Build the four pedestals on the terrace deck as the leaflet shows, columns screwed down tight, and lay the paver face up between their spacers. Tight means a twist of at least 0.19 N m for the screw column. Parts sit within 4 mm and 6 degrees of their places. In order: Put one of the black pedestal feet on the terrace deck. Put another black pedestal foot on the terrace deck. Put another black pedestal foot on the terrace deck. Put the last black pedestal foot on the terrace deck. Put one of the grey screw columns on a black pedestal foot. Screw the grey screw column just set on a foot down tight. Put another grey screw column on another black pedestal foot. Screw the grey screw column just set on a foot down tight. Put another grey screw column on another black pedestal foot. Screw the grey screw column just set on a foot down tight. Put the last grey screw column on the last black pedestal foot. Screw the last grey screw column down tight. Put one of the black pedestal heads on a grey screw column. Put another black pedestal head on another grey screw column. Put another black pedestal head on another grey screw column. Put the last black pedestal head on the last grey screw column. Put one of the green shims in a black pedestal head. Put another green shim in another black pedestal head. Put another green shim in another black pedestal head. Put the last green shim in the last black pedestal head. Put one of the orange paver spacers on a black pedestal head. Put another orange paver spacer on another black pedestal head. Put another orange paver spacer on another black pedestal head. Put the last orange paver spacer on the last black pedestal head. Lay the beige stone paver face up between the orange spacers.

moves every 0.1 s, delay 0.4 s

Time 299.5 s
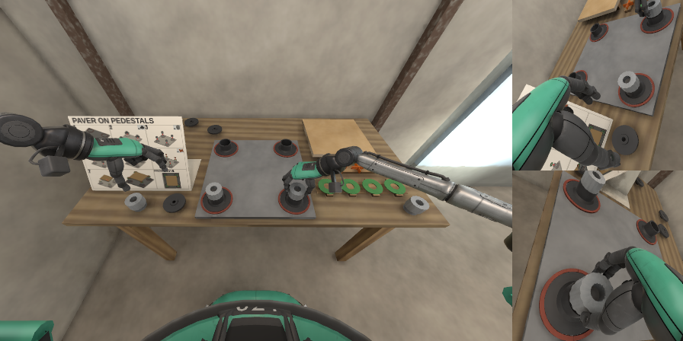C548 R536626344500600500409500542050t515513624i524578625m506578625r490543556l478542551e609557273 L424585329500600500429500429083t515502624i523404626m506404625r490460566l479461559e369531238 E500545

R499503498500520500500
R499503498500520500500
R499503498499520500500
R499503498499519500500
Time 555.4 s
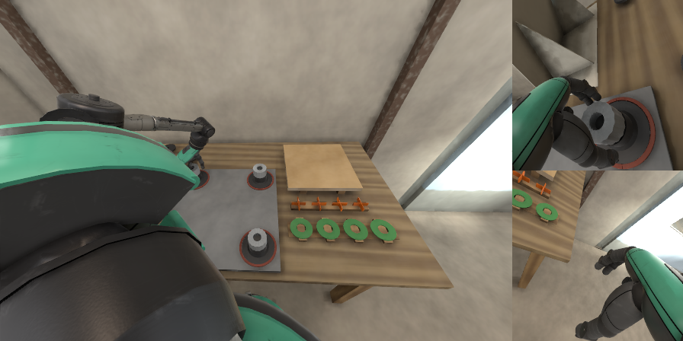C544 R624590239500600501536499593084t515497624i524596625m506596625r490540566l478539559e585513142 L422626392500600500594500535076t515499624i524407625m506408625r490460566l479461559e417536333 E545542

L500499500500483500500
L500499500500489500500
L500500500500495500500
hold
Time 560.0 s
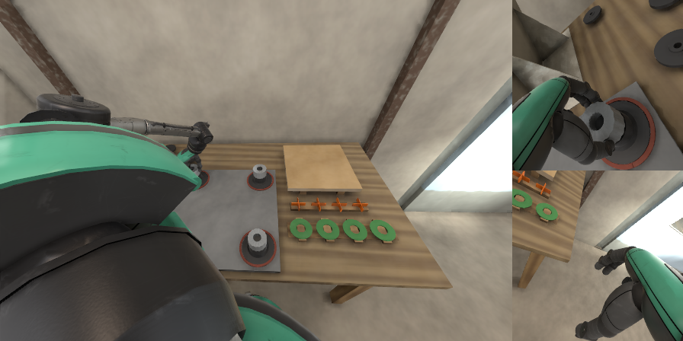C544 R624590239500600501536499593084t515497624i524596625m506596625r490540566l478539559e585513143 L422626393500600500600500496050t515486624i524421625m505421625r490457556l478458551e411534328 E545542

L500503500500520500500
L500503500500519500500
L500502499500519500500e490499488
L500502499500519500500
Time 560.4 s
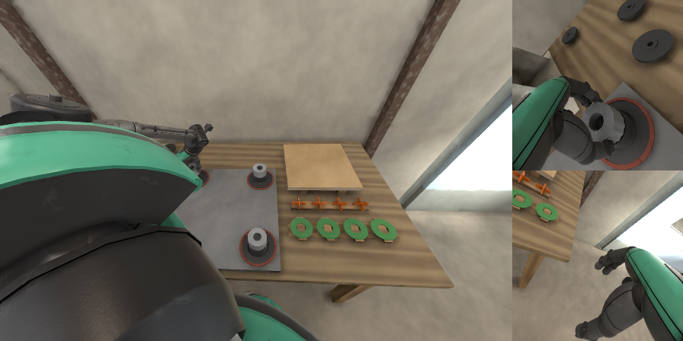C544 R623589239500600501536499593084t515497624i524596625m506596625r490540566l478539559e585512142 L422625393500600500595500469050t514486624i524421625m506420625r490457556l478458551e406532324 E545542

L500503499500519500500
L499503499500519500500
L499503499500519500500t504466491i498517497
L499503499500519500500e492498488
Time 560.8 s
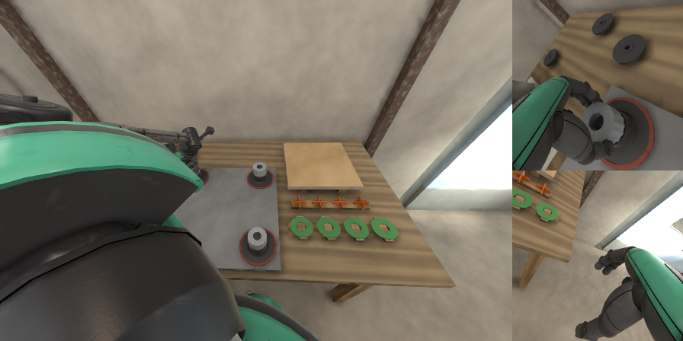C545 R623588238500600501536499593084t515497624i524596625m506596625r490540566l478539559e585512142 L422625392500600500582500443050t514485624i524421625m507420625r490457556l478458551e401530318 E545542

L500503499500519500500
L500503500500519500500
L500503500500520500500
L500503500500520500500
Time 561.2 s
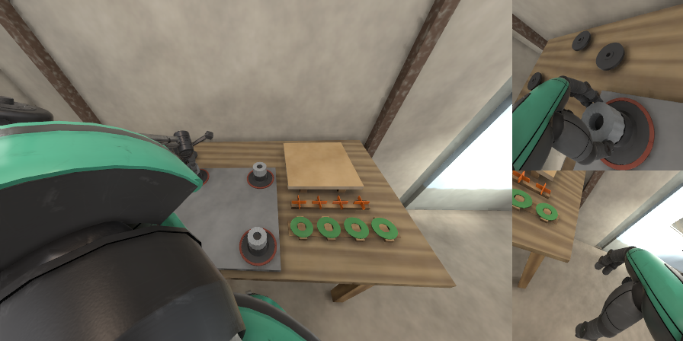C545 R623588238500600501536499593084t515497624i524596625m506596625r490540566l478539559e584512142 L422625392500600500564500423050t514485624i524421625m507420625r490457556l478458551e398529314 E545542

L499503500500519500500
L499503500500518500500
L500503500500517499500
L500503500500515499500
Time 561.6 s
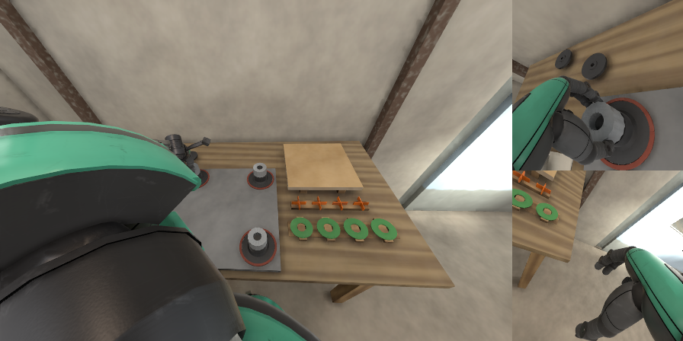C544 R623589239500600501536499593084t515497624i524596625m506596625r490540566l478539559e585513142 L422626392500600500540500408050t515485624i524421625m507420625r490457556l478458551e396528310 E545542

L500503500500512500500e499499499
L500503500500508500500t504466491
L500503500500504500500
hold
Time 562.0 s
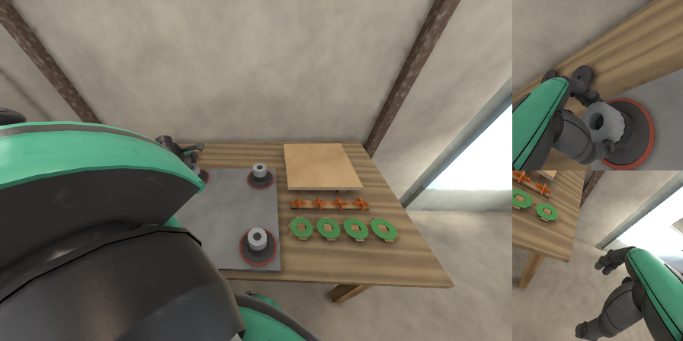C544 R623589239500600501536499593084t515497624i524596625m506596625r490540566l478539559e585512142 L422626392500600500515500401050t515485624i524421625m507420625r490457556l478458551e395526308 E545542

hold
hold
L500501500t502482497i499509499m500509498
Lt500499500i500500501m500501500
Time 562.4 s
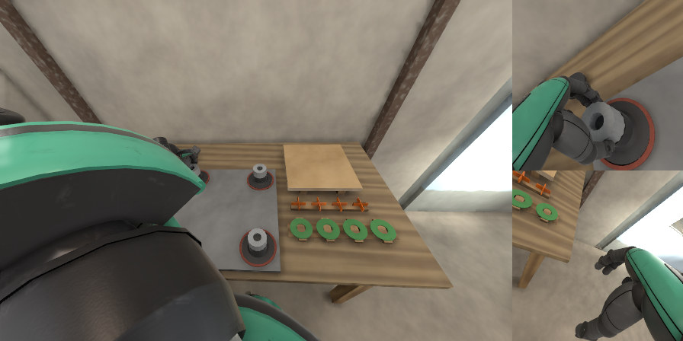C544 R624590239500600501536499593084t515497624i524596625m506596625r490540566l478539559e585513143 L422627393500600501502501400050t515485624i524421625m507420625r490457556l478458551e395526308 E545542

Lt500501500i500499500m500499500
L501500500t500501500i500499500m500498500
Lt500501500i500498500m500498500
Lt500502500i500498500m500498500
L500499500t500509500i500492500m500493500r500502504l500501502
Lt500512500i500488500m500488500r500501503l501503503
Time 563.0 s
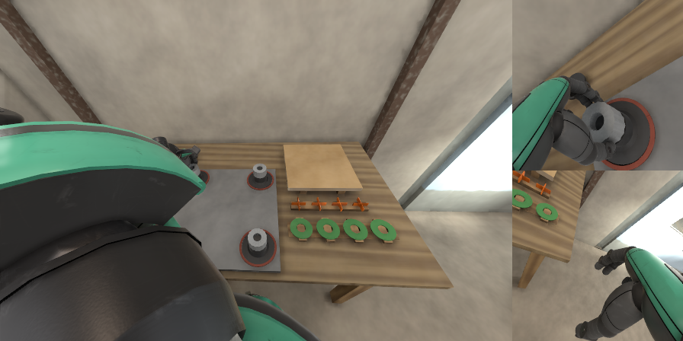C544 R624590239500600501536499593084t515497624i524596625m506596625r490540566l478539559e585513142 L422626392500600500502500400054t515488624i524419626m507418625r490457556l478458551e395525307 E545542

Lt500509500i499492500m500492500r500502507l500502505
Lt500504500r500500504
Lr500500504l500500502
Lt500499500r500500502l501500502
Lt500499500r500500502
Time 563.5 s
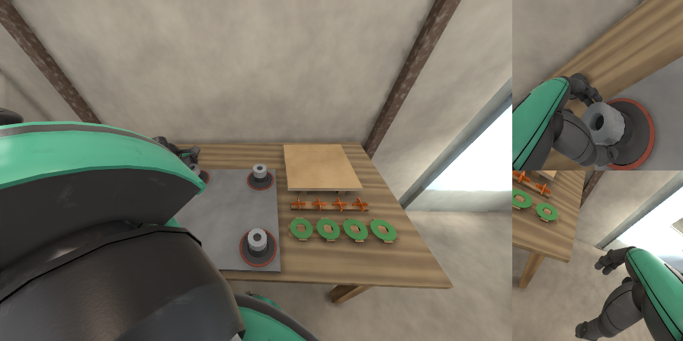C544 R624590239500600501536499593084t515497624i524596625m506596625r490540566l478539559e585513142 L422626392500600500502500400074t515498624i524409626m507409625r490458559l479461554e395525307 E545542

L500500500499496500500l500500502
L500500500500492500500r500501501l500500502
L501500500500486500500r500501501
L500500500500479500500r500501501
L500500500500474500500
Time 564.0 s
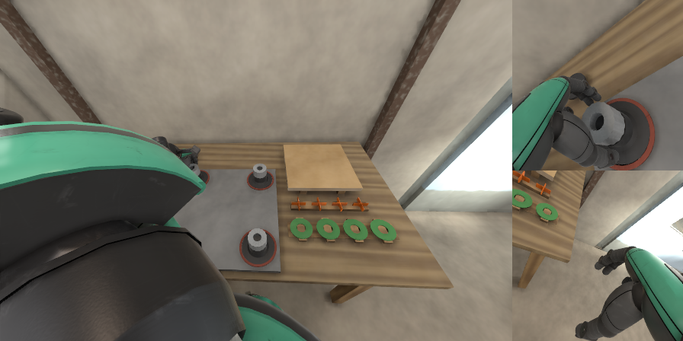C544 R624590239500600501536499593084t515497624i524596625m506596625r490540566l478539559e585513142 L422626392500600500502500400076t515499624i523408626m507407625r490459564l479461558e395525307 E545542

L500500500500471500500
L500500500500470500500
L500500500500470501500
L500500501500469501500
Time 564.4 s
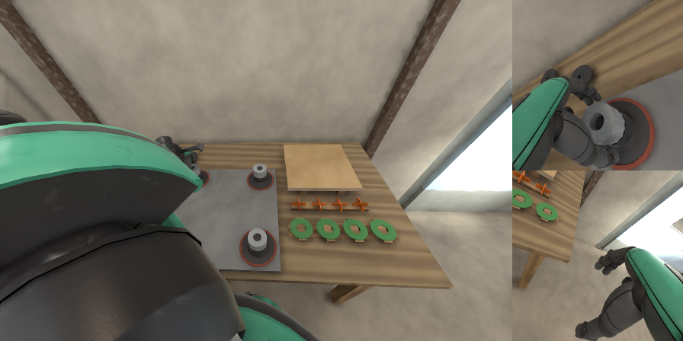C544 R624590239500600501536499593084t515497624i524596625m506596625r490540566l478539559e585513142 L422626392500600500523500403076t515499624i523408626m507407625r490460565l479461560e395527308 E545542

L501500501499469500500
L501500500499470500500
L500500500499470500500
L500500500500469500500
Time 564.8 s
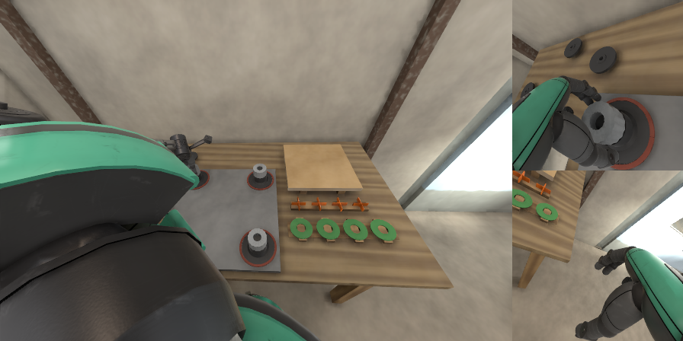C544 R624590239500600501536499593084t515497624i524596625m506596625r490540566l478539559e585513142 L422626392500600500562500421076t515499624i523408626m507407625r490460566l479461560e398530313 E545542

L500500500500469500500
L500500500499470501500
L500500500499470501500
L501500500500470500500
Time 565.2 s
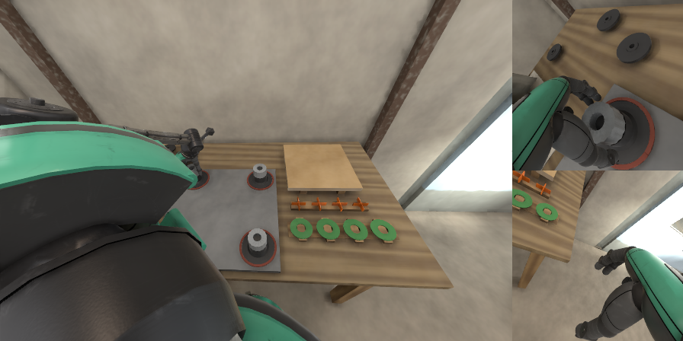C544 R624590239500600501536499593084t515497624i524596625m506596625r490540566l478539559e585513142 L422626392500600500590500457076t515499624i523408626m507407625r490460566l479461560e404532321 E545542

L501500500500470500500
L500499500499470500500
L500499501499469500500
L500499501500469500500
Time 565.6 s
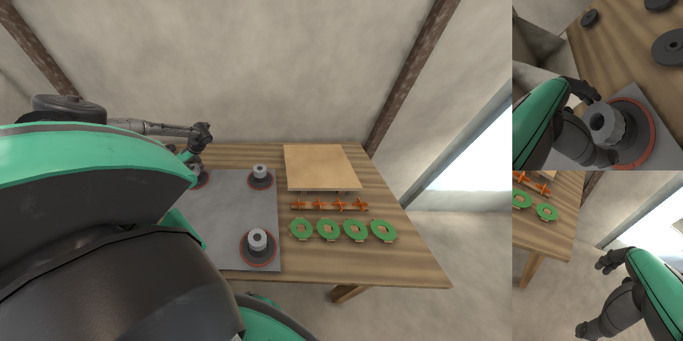C544 R624590239500600501536499593084t515497624i524596625m506596625r490540566l478539559e585513142 L422626392500600500600500501076t515499624i523408626m507407625r490460566l479461560e412535329 E545542

L500500500500470500500e520504512
L499500500500473500500
L500498500500477500500
L499499499500483500500
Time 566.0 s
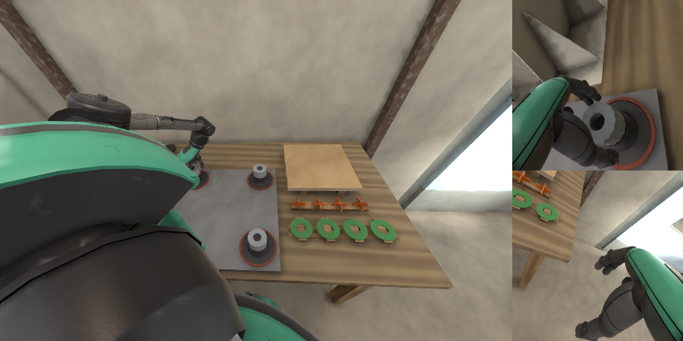C544 R624590239500600501536499593084t515497624i524596625m506596625r490540566l478539559e585513142 L422626392500600500589500545076t515499624i523408626m507407625r490460566l479461560e420537335 E545542

L499500500500489500500
L500500500500495500500
hold
hold
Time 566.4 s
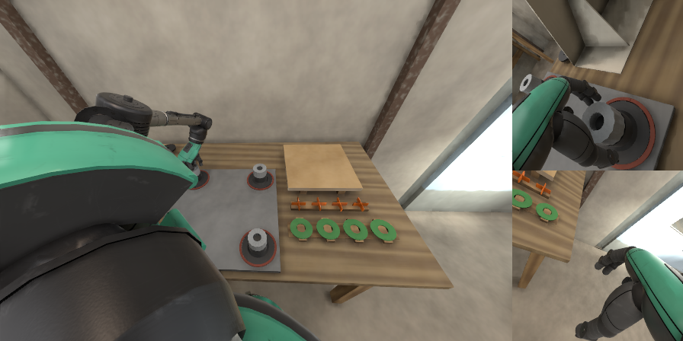C544 R624590239500600501536499593084t515497624i524596625m506596625r490540566l478539559e585513142 L422626392500600500564500577076t515499624i523408626m507407625r490460566l479461560e427539338 E545542

hold
Lt500495500i500503500m500505500
hold
Lt500495500i500503500m500505500
Lt500495500i500504500m500505500
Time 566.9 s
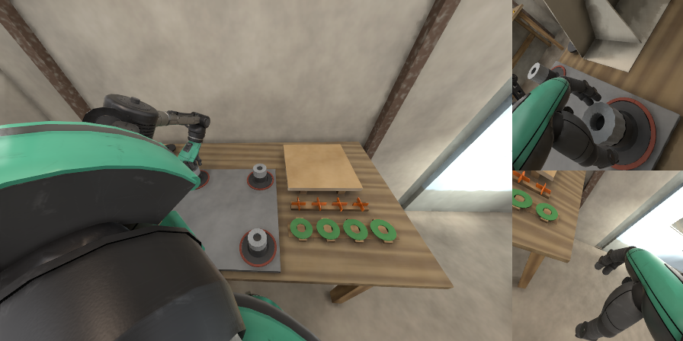C544 R624590239500600501536499593084t515497624i524596625m506596625r490540566l478539559e585513142 L422626392500600500556500583076t515499624i523408626m507407625r490460566l479461560e429540339 E545542

Lt500495500m500505500
Lt500495500i500504500m500505500
Lt500495500i500504500m500505500
Lt500496500i500504500m500505500
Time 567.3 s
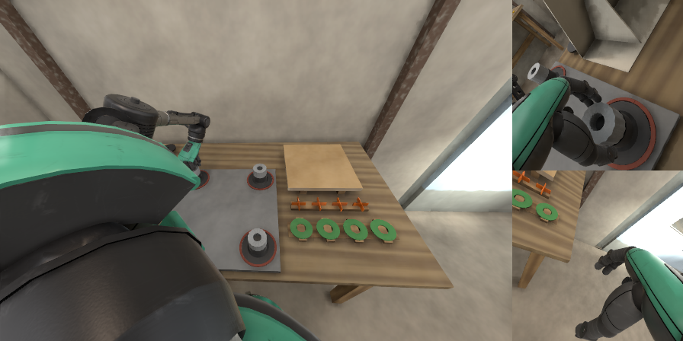C544 R624590239500600501536499593084t515497624i524596625m506596625r490540566l478539559e585513142 L422626392500600500556500583067t515494624i523411626m507413625r490460566l479461560e429540339 E545542

Lt500501500i500504500m500505500
Li500504500m500501500
Li500504500
Li500505500m500499500
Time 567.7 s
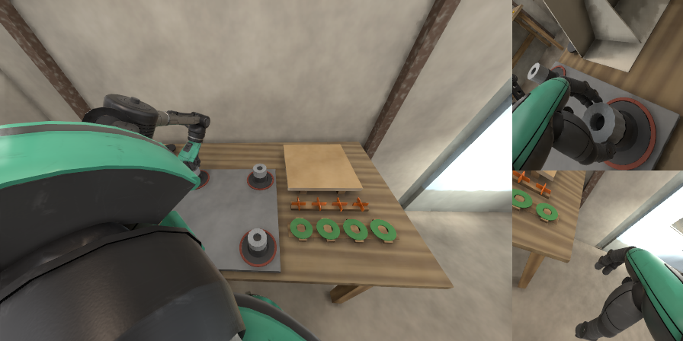C544 R624590239500600501536499593084t515497624i524596625m506596625r490540566l478539559e585513142 L422626392500600500556500583056t515489624i523416626m507419625r490460566l479461560e429540339 E545542

Lt500494500i500502499m500503499
Lt501481498i500508499m500510498r500500498l500500498
Lt502469494i499514498m499515496r500500497l501500497
L500500500t502467492i499517497m499516495
L500502500t502466492i498519497m499518495r500500497l501499497
L500503500r500500497
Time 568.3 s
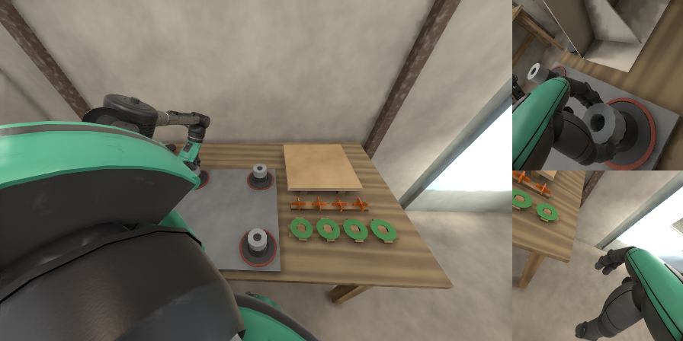C544 R624590239500600501536499593084t515497624i524596625m506596625r490540566l478539559e585513142 L422626392500600500556500583054t515490624i523421626m507420625r490460566l479461560e429540339 E545542

L500505500l500500498
L500508501t503466492r500500497l500500498
L500509501
L501509500r500499497l500499498
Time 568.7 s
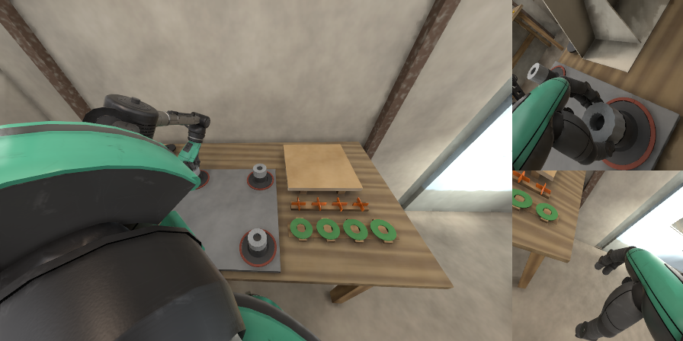C544 R624590239500600501536499593084t515497624i524596625m506596625r490540566l478539559e585513142 L422626392500600500556500583050t515486624i524421625m506422625r490460562l479461556e429540339 E545542

hold
L500509501i498517497l500499498
hold
Lr500499499l500499499
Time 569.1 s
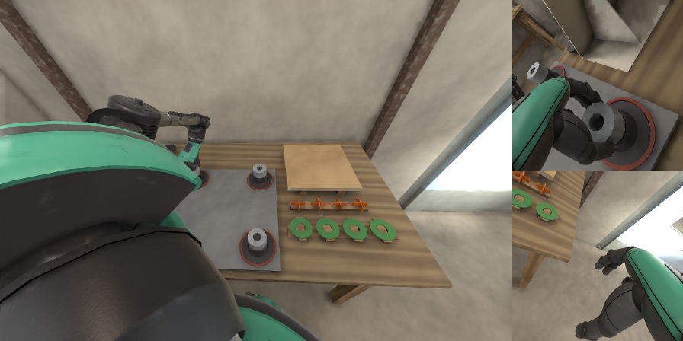C544 R624590239500600501536499593084t515497624i524596625m506596625r490540566l478539559e585513143 L421627393500600500556500583050t515487624i524422625m506423625r490460559l479460554e429541340 E545542

hold
L500509500499503500500
L500509500500506500500r499499499
L500509500500508500500
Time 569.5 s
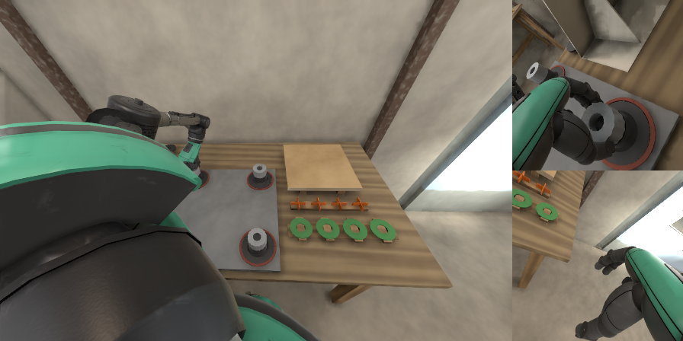C544 R623590239500600501536499593084t515497624i524596625m506596625r490540566l478539559e585513143 L421627393500600500556500583049t515487624i524422625m505423625r490459557l479459551e429541340 E545542

L500509500499511500500
L500509500499513500500
L500509501499514500500
L500509501499514499500
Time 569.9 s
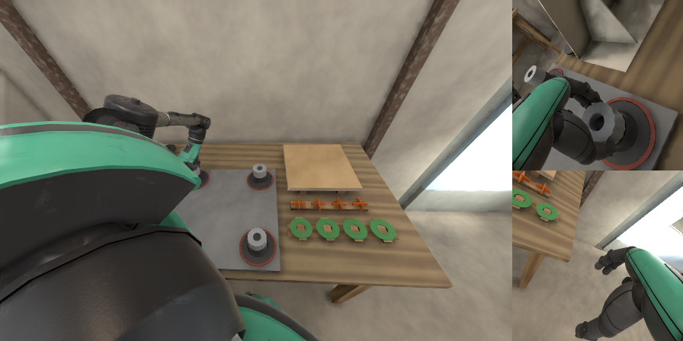C544 R623590239500600501536499593084t515497624i524596625m506596625r490540566l478539559e585513143 L421627393500600501560500580049t516487624i523422625m505423624r490458556l478458551e428540340 E545542

L500509501499514500500
L500509500500514500500
L500509500500514500500
L500509500499514500500
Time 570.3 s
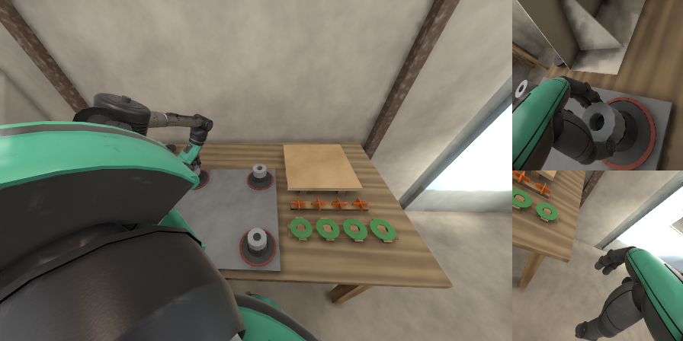C544 R624590239500600501536499593084t515497624i524596625m506596625r490540566l478539559e585513143 L422627393500600500574500568049t516487624i523422625m505423624r490458556l478458551e425539339 E545542

L500509501499515500500
L500509501499515500500
L501508500499514500500
L501508500499514500500
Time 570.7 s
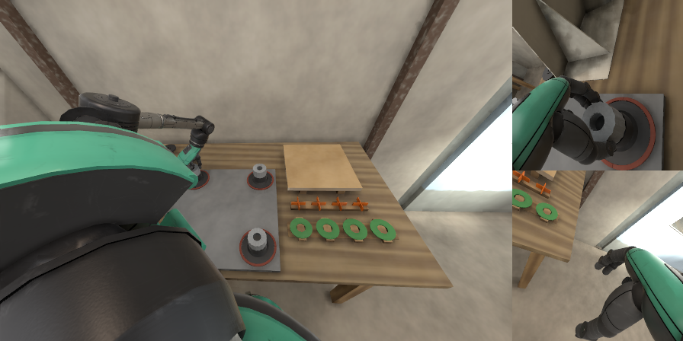C544 R624590239500600501536499593084t515497624i524596625m506596625r490540566l478539559e585513143 L422627393500600501585500552049t517487624i523422625m505423624r490458556l478458551e421537337 E545542

L501508500499514500500
L501508500500514500500
L501508500500514500500
L501508500499515500500
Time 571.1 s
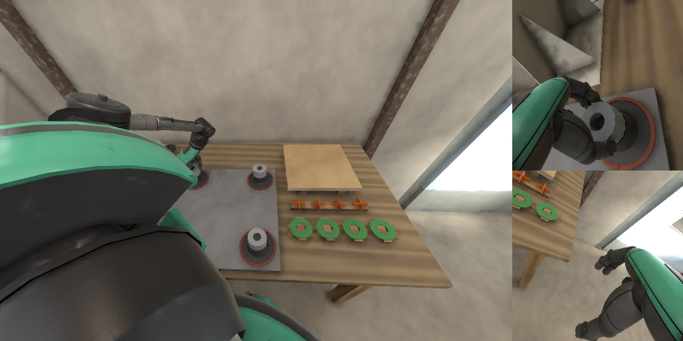C544 R624590239500600501536499593084t515497624i524596625m506596625r490540566l478539559e585513143 L422627393500600500594500534049t517487624i523422625m505423624r490458556l478458551e418537334 E545542

L501508500499514500500
L501508500499514500500
L501508500499514500500
L501508500499515500500
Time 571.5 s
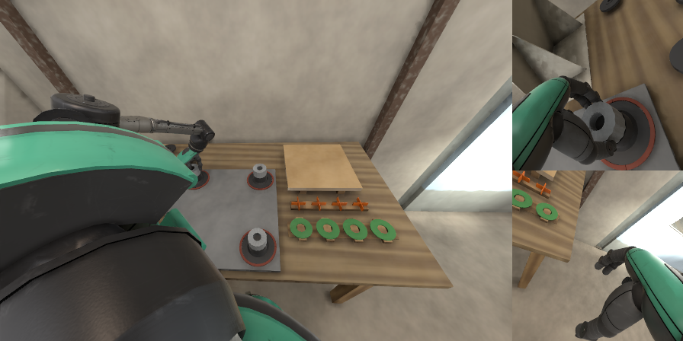C544 R624590239500600501536499593084t515497624i524596625m506596625r490540566l478539559e585513143 L422627393500600501599500514049t517487624i524422625m505423624r490458556l478458551e414536332 E545542

L501508500499515500500
L501508500499514500500
L501508500500514500500
L501508500500514500500
